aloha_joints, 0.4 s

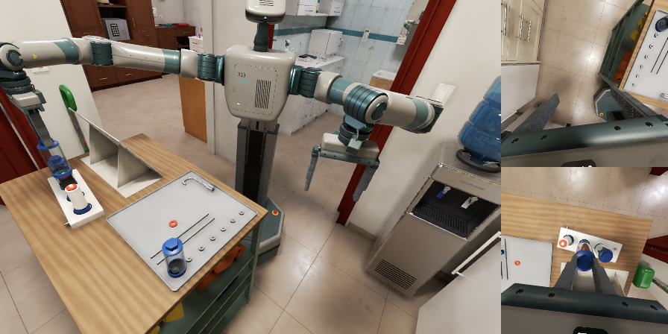R joints 107 62 -100 70 -84 96 -149, 634 -590 291, 0 0 -100, -40 -92 0, 37. L joints 94 55 -78 103 -85 104 -131, 587 345 298, 0 0 -100, 0 -100 0, 128. Torso joints 756. Base. Camera 1125 201 727, -79 -15 -60, -24 97 8
[1.632, 0.953, -1.363, 1.792, -1.478, 1.813, -2.287, 1.00, 1.859, 1.079, -1.754, 1.220, -1.471, 1.680, -2.597, 0.29, 0.756, 0.000, 0.000, 0.000]

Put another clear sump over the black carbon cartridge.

[1.632, 0.953, -1.363, 1.792, -1.478, 1.813, -2.287, 1.00, 1.749, 1.107, -1.760, 1.265, -1.488, 1.562, -2.581, 0.24, 0.756, 0.000, 0.000, 0.000]
